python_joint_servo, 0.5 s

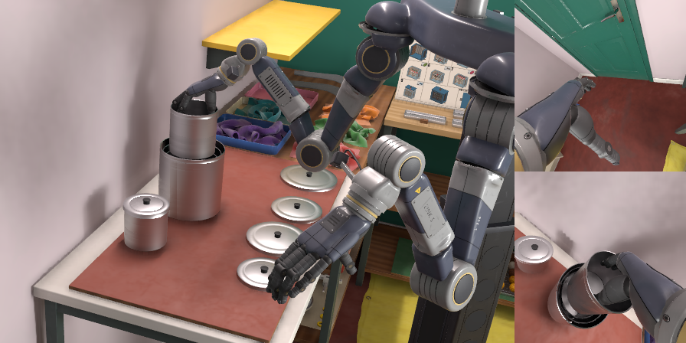R joints 46 28 0 104 14 -94 -12, 436 -489 270, 6 1 -100, 89 -46 5, 83, tips 12 9 127, 21 105 124, 4 109 124, -12 110 120, -27 104 102. L joints 34 27 -17 118 12 -107 2, 456 301 301, 0 0 -100, -98 -19 0, 96, tips 15 29 113, 21 -123 113, 4 -123 114, -13 -124 111, -29 -119 91. Torso joints 728. Base. Camera 896 1106 910, -34 -84 -42, -94 33 9
right.servo_j([0.812, 0.491, -0.007, 1.816, 0.245, -1.637, -0.214])
right.gripper.move(0.083)
right.move_thumb(0.012, 0.009, 0.127)
right.move_index(0.021, 0.105, 0.124)
right.move_middle(0.004, 0.109, 0.124)
right.move_ring(-0.012, 0.110, 0.120)
right.move_little(-0.027, 0.104, 0.102)
left.servo_j([0.587, 0.474, -0.294, 2.068, 0.202, -1.865, 0.036])
left.gripper.move(0.096)
left.move_thumb(0.015, 0.029, 0.113)
left.move_index(0.021, -0.123, 0.113)
left.move_middle(0.004, -0.123, 0.114)
left.move_ring(-0.013, -0.124, 0.111)
left.move_little(-0.029, -0.119, 0.091)
torso.move(0.728)
base.move(0.000, 0.000, 0.000)

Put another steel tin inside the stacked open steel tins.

right.servo_j([0.808, 0.347, -0.001, 1.750, 0.245, -1.434, -0.269])
right.gripper.move(0.096)
right.move_thumb(0.022, -0.038, 0.108)
right.move_index(0.021, 0.110, 0.122)
right.move_middle(0.003, 0.139, 0.110)
right.move_ring(-0.013, 0.113, 0.119)
right.move_little(-0.033, 0.113, 0.094)
left.move_thumb(0.014, 0.030, 0.113)
left.move_ring(-0.012, -0.123, 0.111)
left.move_little(-0.029, -0.120, 0.089)
